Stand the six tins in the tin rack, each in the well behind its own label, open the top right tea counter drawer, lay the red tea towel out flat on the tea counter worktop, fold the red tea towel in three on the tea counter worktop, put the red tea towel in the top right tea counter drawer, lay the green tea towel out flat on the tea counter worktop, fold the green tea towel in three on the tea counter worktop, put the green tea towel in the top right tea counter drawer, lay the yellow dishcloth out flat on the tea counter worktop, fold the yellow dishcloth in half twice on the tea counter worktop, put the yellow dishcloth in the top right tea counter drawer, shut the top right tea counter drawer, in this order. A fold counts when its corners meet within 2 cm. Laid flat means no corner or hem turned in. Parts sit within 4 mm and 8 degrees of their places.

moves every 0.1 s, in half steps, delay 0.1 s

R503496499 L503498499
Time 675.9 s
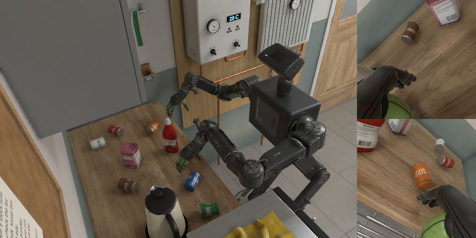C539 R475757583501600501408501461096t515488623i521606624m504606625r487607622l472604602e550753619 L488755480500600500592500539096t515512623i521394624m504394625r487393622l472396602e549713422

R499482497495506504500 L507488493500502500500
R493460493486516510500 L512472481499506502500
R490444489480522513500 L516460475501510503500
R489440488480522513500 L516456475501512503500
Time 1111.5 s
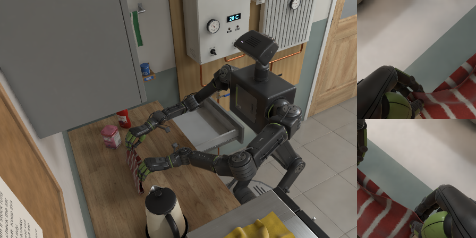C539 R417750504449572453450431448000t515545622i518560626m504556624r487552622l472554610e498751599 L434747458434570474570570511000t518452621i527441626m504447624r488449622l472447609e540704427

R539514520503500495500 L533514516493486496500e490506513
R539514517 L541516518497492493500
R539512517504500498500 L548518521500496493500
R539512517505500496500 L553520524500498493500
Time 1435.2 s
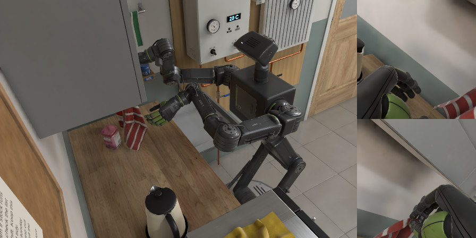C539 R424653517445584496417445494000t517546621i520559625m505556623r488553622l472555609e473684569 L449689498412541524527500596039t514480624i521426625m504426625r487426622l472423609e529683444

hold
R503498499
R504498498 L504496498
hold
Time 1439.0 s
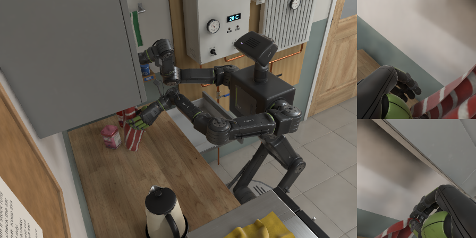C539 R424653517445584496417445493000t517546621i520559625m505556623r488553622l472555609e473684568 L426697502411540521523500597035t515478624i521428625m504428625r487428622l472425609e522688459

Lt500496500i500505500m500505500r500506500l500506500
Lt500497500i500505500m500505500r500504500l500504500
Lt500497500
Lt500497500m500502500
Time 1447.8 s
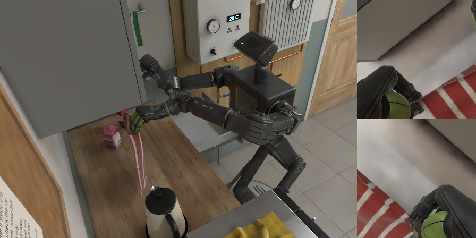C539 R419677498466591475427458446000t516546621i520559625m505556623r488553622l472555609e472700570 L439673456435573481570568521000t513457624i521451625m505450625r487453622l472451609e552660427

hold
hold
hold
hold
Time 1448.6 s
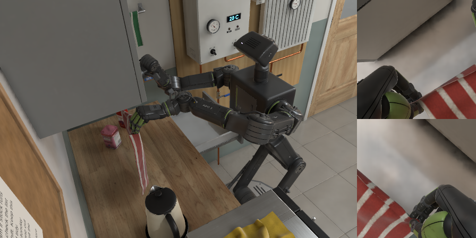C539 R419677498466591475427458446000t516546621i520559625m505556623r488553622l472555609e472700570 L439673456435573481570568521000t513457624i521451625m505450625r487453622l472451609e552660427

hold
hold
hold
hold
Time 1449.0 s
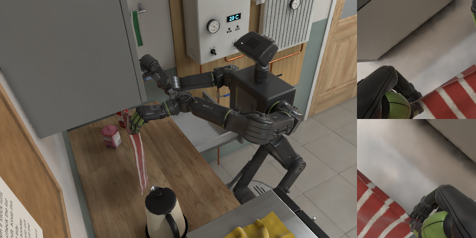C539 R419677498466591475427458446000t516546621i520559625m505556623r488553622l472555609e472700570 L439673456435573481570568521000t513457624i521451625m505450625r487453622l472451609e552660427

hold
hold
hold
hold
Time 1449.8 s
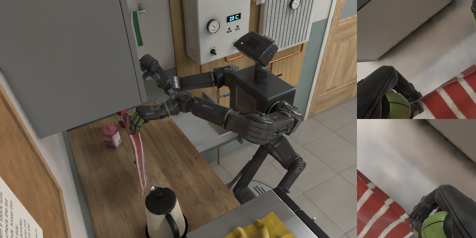C539 R419677498466591475427458446000t516546621i520559625m505556623r488553622l472555609e472700570 L439673456435573481570568521000t513457624i521451625m505450625r487453622l472451609e552660427

hold
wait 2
R500500500 L500500500
R492516495 L487518494e488508504
R487534490 L477536488498502499500e481518504
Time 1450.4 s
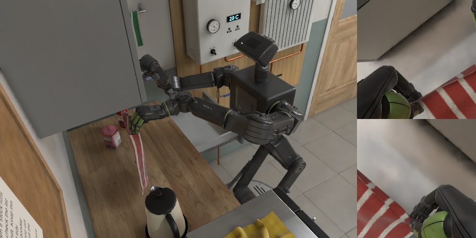C539 R418678498466591475427458446000t516546621i520559625m505556623r488553622l472555609e472700570 L438675456435573481570568521000t513457624i521451625m505450625r487453622l472451609e551660427

R501544498501500498500 L489546495500502496500e487520499
R522542509504500498500 L511548505501500494500
R539530520505498496500 L533536516501500494500
R548522525504498493500 L544528520503502492500
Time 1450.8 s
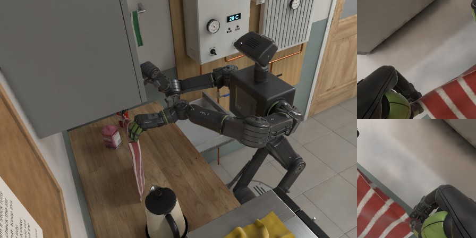C539 R421687499468592477427460445000t516546621i520559625m505556623r488553622l472555609e472707573 L439685456438576481573565521000t513457624i521451625m505450625r487453622l472451609e550663425

R551520525504498493500 L549520524503502492500
R547522522506498494500 L549520524503502492500e515494491
R544522520505498492500 L546524524502504489500e514494492
R541524521505498492500 L546524521503502488500e513494494
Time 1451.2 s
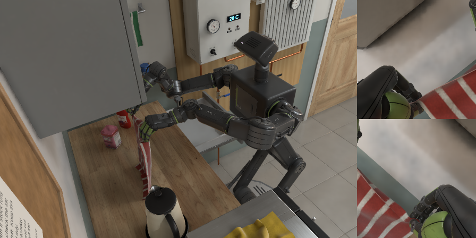C539 R431692504473594479425466443000t516546621i520559625m505556623r488553622l472555609e473711578 L449690461442580484577560521000t513457624i521451625m505450625r487453622l472451609e554663423

R543524522506498494500 L546524521502502489500e510496495
R546526521506496494500 L547524522502502489500
R546524521505498492500 L547526522502502489500
R544526520506498490500 L545526523504502490500
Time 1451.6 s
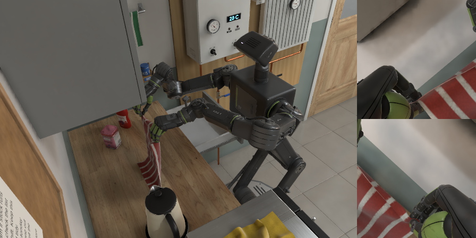C539 R440698509478596482425472440000t516546621i520559625m505556623r488553622l472555609e474715582 L459696466448584486582554520000t513457624i521451625m505450625r487453622l472451609e557662421

R544524520507498493500e503508518 L545526523505500489500
R541526521507500493500e502498527 L545526523503500488500
R543524522507500493500e502492532 L545526523502502489500
R544524520508498491500e502492539 L545526523502502489500
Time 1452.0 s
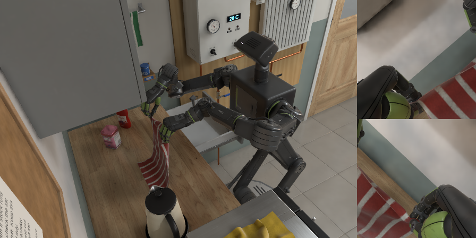C539 R449704513483598487424479439000t516546621i520559625m505556623r488553622l472555609e474716588 L468702471454588488586547521000t513457624i522450625m505450626r487453622l472451609e558662420

R544526520508498491500e502488542 L546526521502500489500
R544526520505498492500e504486538 L546526521502500489500
R544526520505498492500e505488534 L545528523502502489500
R541524518507500493500e504486528 L541524521504502490500
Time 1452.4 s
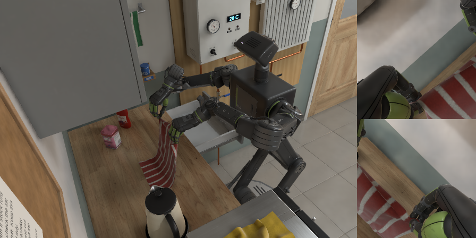C539 R458711518490599491424486437000t516546621i520559625m505556623r488553622l472555609e475713596 L478709476461592490589540521000t513457624i522450625m505450626r487453622l472451609e558662420

R526514511e502490523 L528514512
R508504503e501494506 L508504503500500496500
R483500489501498498500e498490499 L483500489500500496500
R463500479502498497500e495488490 L463500479500500496500
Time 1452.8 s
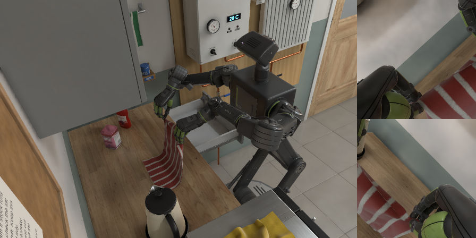C539 R460713519492599494423489437000t516546621i520559625m505556623r488553622l472555609e475711599 L479711477464593491591537521000t513457624i522450625m505450626r487453622l472451609e558662420

R455500477502500497500 L457502475500500496500
R458502476 L458504476502500497500e491506504
R462502478501500498500 L462504478502500497500
R465504481501500498500 L465504481500500496500
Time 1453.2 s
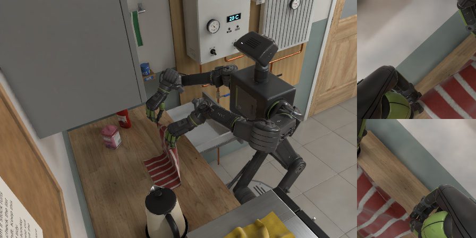C539 R450714514494600495423493436000t516546621i520559625m505556623r488553622l472555609e474710595 L470712472468594492592533522000t513457624i522450625m505450626r487453622l472451609e556664421

R467508482501500498500 L468508483500500496500
R468514483504500498500 L468512483500502496500
R468520483504498498500 L468520483500502496500
R470524484502498497500 L468526483502500497500
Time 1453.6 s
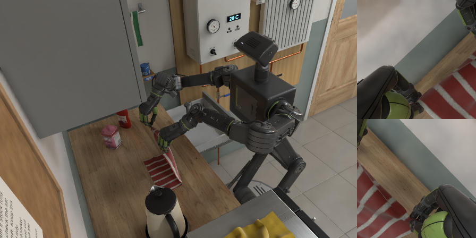C539 R443717510497600497424496436000t516546621i520559625m505556623r488553622l472555609e473710590 L462715468472596493593529521000t513457624i522450625m505450626r487453622l472451609e553667422

R472532485502500497500 L472532485503500495500
R475538484 L473536486501502494500e481518507
R476542485503498499500 L475540487500502496500e481518507
R477540488504498498500 L478540486500500496500
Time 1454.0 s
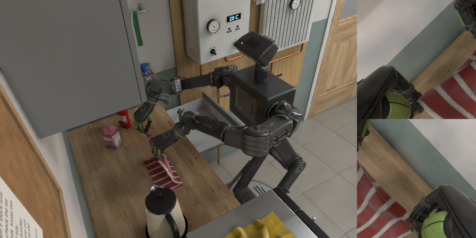C539 R436726507499600499424499435000t516546621i520559625m505556623r488553622l472555609e474713588 L456724465476597494595525521000t513457624i522450625m505450626r487453622l472451609e549671423

R486524492 L488526493
hold
hold
R505496503
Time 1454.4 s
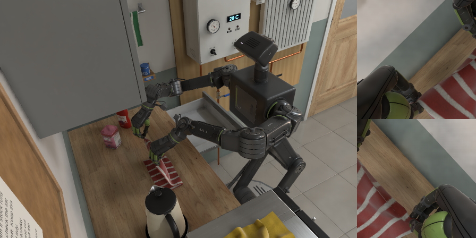C539 R434729506500600500424500435000t516546621i520559625m505556623r488553622l472555609e474714586 L454727464477597495595524521000t513457624i522450625m505450626r487453622l472451609e548673423

hold
hold
R501498498
hold
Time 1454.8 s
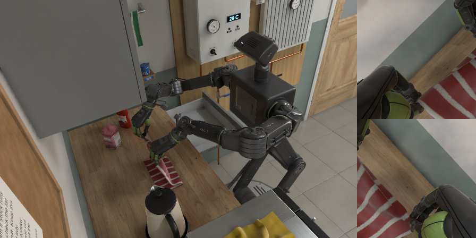C539 R434729506500600500424500435000t516546621i520559625m505556623r488553622l472555609e474714587 L454727464477597494595524521000t513457624i522450625m505450626r487453622l472451609e548673423

hold
hold
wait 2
R494512491 L494512491
R486528484 L486528484501500498500
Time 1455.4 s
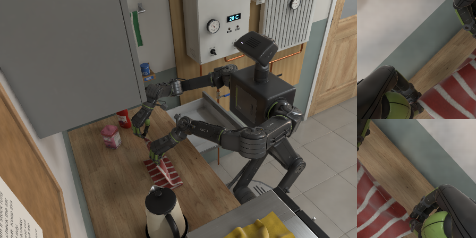C539 R434730505500600500424500435000t516546621i520559625m505556623r488553622l472555609e474715586 L453728463477597494595524521000t513457624i522450625m505450626r487453622l472451609e547674423

R484536481 L484536481502502497500
R483534482 L486536482
R486534484498502499500 L486534484501500498500
R490536486 L488534485
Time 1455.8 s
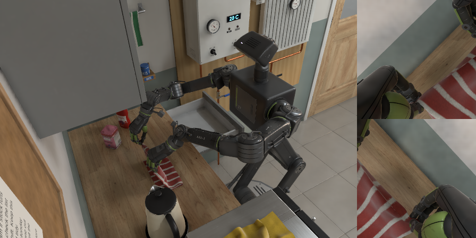C539 R430738501501600500424501435000t516546621i520559625m505556623r488553622l472555609e474718583 L449736459479598496595522521000t513457624i522450625m505449626r487453622l472451609e545679423

R491536487499500502500 L489536488499500497500e485518509
R490536489 L490538489499502497500
R489538491500498500500 L489538491502502497500
R490538489500498500500 L490538489
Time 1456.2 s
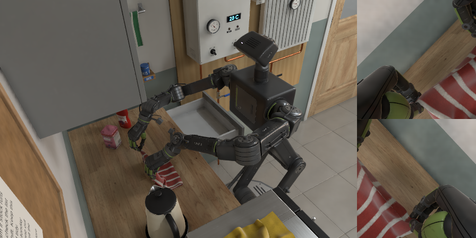C539 R427747499500600500424500435000t516546621i520559625m505556623r488553622l472555609e475721581 L446745457481598496596519520000t513457624i522450625m505449626r487453622l472451609e543683424

R492540490 L492538490499502497500
R495538492 L495538492499502497500
R506530501499498502500 L508532503
R520524510 L522524509501500503500
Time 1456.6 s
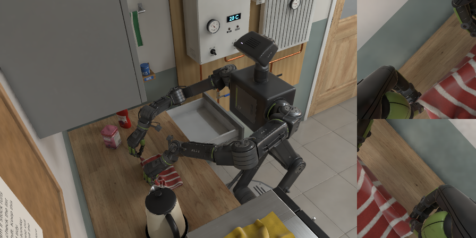C539 R426755497500600500425500434000t516546621i520559625m505556623r488553622l472555609e477725580 L445753456483598497597517519000t513457624i522450625m505449626r487453622l472451609e542688424

R528518515 L529518514e508510491
R531516515 L531516515498500503500e507508493
R531514515 L531516515e507510493
R531516515 L533516516e507510493
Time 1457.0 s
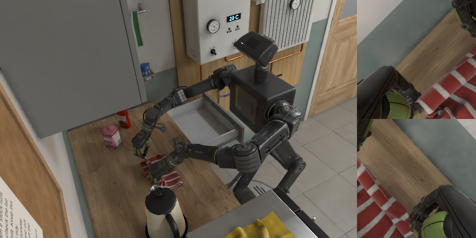C539 R432759500500600500425499434000t516546621i520559625m505556623r488553622l472555609e478729586 L451758459481598496596520519000t513457624i522450625m505449626r487453622l472451609e544691422

R531512515 L531512515e507510493
R533512516 L533512516501500503500e507510493
R533510516 L533512516
R533512516 L533512516
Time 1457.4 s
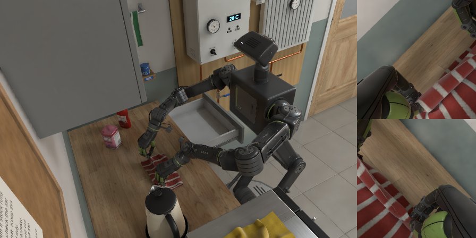C539 R438762504500600500425499434000t516546621i520559625m505556623r488553622l472555609e481731591 L458761462479598496596521519000t513457624i522450625m505449626r487453622l472451609e546692420

R531512515 L533512516
R528510515 L531510515
R520504510 L520506510
hold
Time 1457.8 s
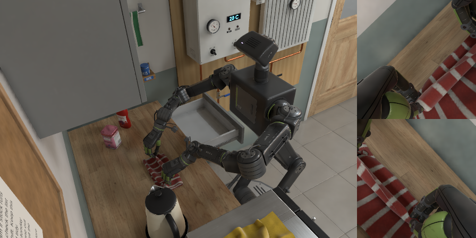C539 R444765507500600499425499434000t516546621i520559625m505556623r488553622l472555609e482733595 L463763465479598496596521519000t513457624i522450625m505449626r487453622l472451609e547695419

R503498499501500498500
hold
hold
hold
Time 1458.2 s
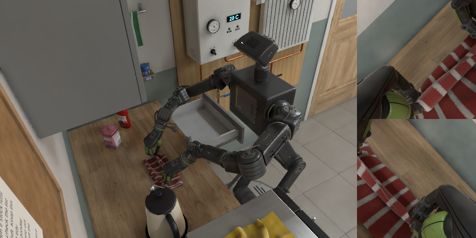C539 R444765506501600500425500434000t516546621i520559625m505556623r488553622l472555609e482733595 L463763465479598496596521519000t513457624i522450625m505449626r487453622l472451609e547695419

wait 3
R497480498e492488495 L499482497496494507500
R492460495e484476488 L497466498491488511500
R490452494503498499500 L494458499489486514500
R492454495 L494458499489486514500e488484511
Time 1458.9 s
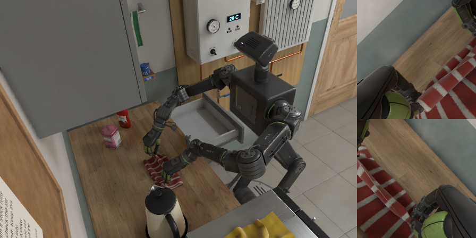C539 R442760506500600500425500434000t516546621i520559625m505556623r488553622l472555609e480729593 L462759464475596491593527524000t513457624i522450625m505449626r487453622l472451609e546693420

R492454495 L495460497490486515500e487484513
R493452496501498498500 L495458497492484514500
R492450495 L494454499490484513500
R493456496 L494456499489482510500
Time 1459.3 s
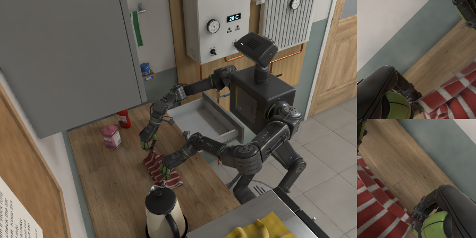C539 R440750505502600502426502432000t516546621i520559625m505556623r488553622l472555609e477725590 L460750463466592481587538531000t513457624i522450625m505450626r487453622l472451609e543690423

R493454496 L492452497490480508500
R493452496501498498500 L492450497491480506500
R496452495 L494450499492480505500e478476528
R496452495 L494448499491480506500e475476532
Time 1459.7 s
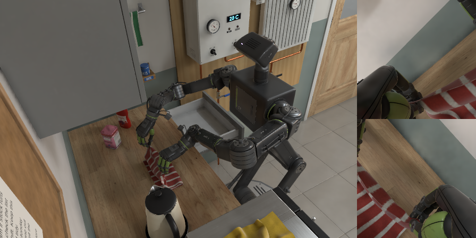C539 R438740504502600502427503432000t516546621i520559625m505556623r488553622l472555609e475720586 L458740462465589470579545540000t513457624i522450625m505450626r487453622l472451609e539686428

R495452497 L494446499491480506500e478476531
R497456498503498499500 L494452499492480505500
R499472497 L497468498
R501488498500500500500 L501486498497496501500
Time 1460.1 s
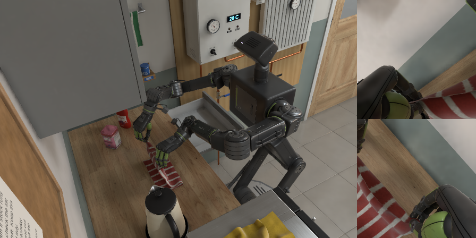C539 R437731503503600503427504431000t516546621i520559625m505556623r488553622l472555609e474714583 L456730462466585460571551548000t513457624i522450625m505450626r487453622l472451609e536682433

hold
L503500499499500502500
hold
hold
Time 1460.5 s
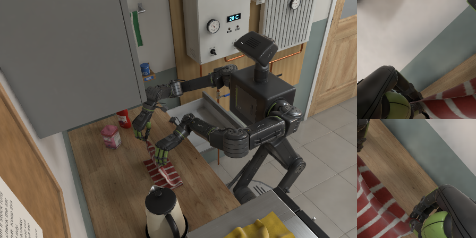C539 R436731503503600503427504431000t516546621i520559625m505556623r488553622l472555609e474715583 L456729461466585459571551548000t513457624i522450625m505450626r487453622l472451609e535682433

hold
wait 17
L504496498511510497500
L504496493519522496500
L506496490524526496500
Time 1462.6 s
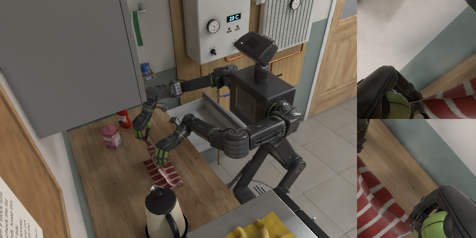C539 R436731503503600503427504431000t516546621i520559625m505556623r488553622l472555609e474715584 L456729462465587465574548547000t513457624i522450625m505450626r487453622l472451609e539682429

L505498492524526496500
L503498495514516497500
hold
L502496501502502501500
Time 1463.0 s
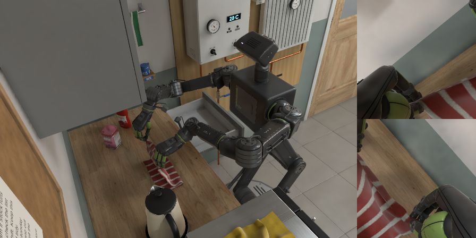C539 R437731503503600503427504431000t516546621i520559625m505556623r488553622l472555609e474715584 L456729461464592482582540541000t513457624i521450625m505450626r487453622l472451609e545683422

hold
hold
hold
Lt505470485i498517492m500510495
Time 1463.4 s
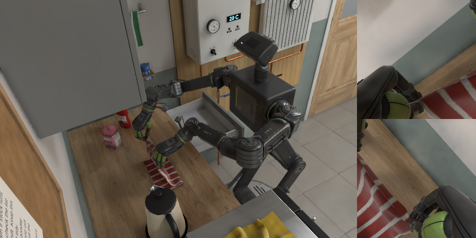C539 R436731503503600503427504431000t516546621i520559625m505556623r488553622l472555609e474715584 L456729461464591483582540541000t513457624i521451625m505450626r487453622l472451609e545683422

Lt504477490i498513494m500508496
Lt504483494i499511496m500506497
L503498502t504487496i500509497m500505498
Lt503490497i500508497
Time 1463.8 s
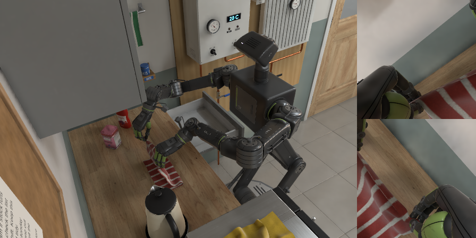C539 R436731503503600503427504431000t516546621i520559625m505556623r488553622l472555609e474715584 L456729461463591483582540541000t513457624i521449626m505449626r487453622l472451609e545683422

L504498498t503491497i499507497m500505498
L504498493t503492497i499506498m500504498
L506498490t503492498e503494499
L508498491t503493498i499504498
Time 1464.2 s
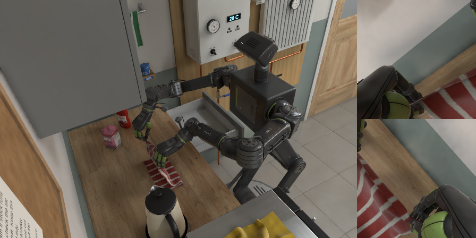C539 R436731503503600503427504431000t516546621i520559625m505556623r488553622l472555609e474715584 L457729460464591483582540541000t513459625i522450626m504449626r487453622l472451609e546683421

L508496491
L508498491
L506498490t503493498
L506498490
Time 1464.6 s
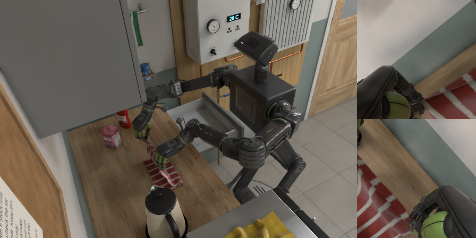C539 R436731503503600503427504431000t517546621i520559625m505556623r488553622l472555609e474715583 L458729458463591483582540541000t513460625i522451625m504449626r487453622l472451609e548682420

L508498491
L508496491i499503499
Lt502492498
hold
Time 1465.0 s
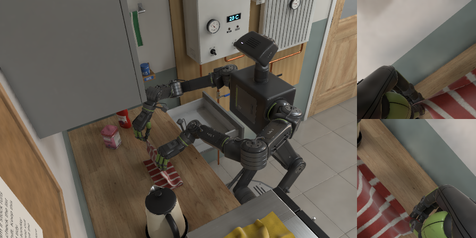C539 R437731503503600503427504431000t517546621i520559625m504556623r488553622l472555609e474715583 L459729456463591483582540541000t513461625i522450625m504449626r487453622l472451609e549683419

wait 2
Lt502489497i499505498m500504498
L504498498t503480493i499510496m500506497
Lt505470487i498515493m500509495
Lt506464483i498518492m501511494
hold
